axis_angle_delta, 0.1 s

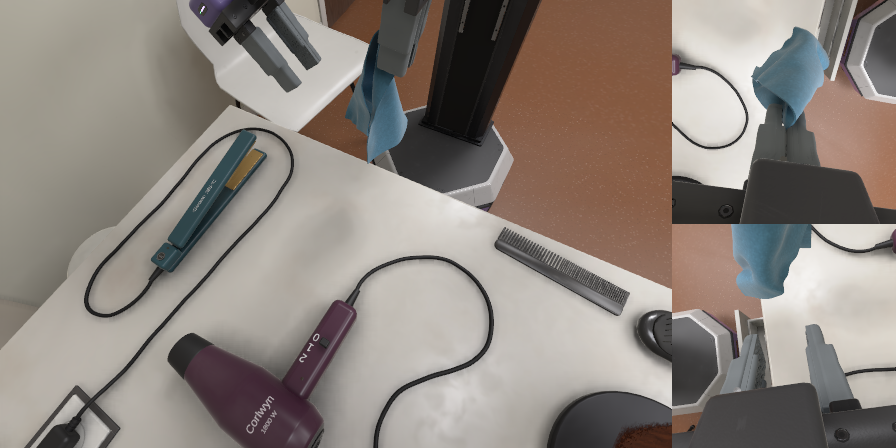R 571 -73 971, 0 61 -79, 100 0 0, 35. L 575 62 1032, 0 -14 -99, -100 0 0, 5. Camera 830 180 1241, -32 -32 -89, -52 84 -12

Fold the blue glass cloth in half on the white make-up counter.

right position: 0.1 -0.9 -1.7; rotation: 1.00 -0.01 0.00 11.8
left position: 0.0 0.0 0.0; rotation: 0.99 -0.12 -0.02 0.3; gripper: 0.0
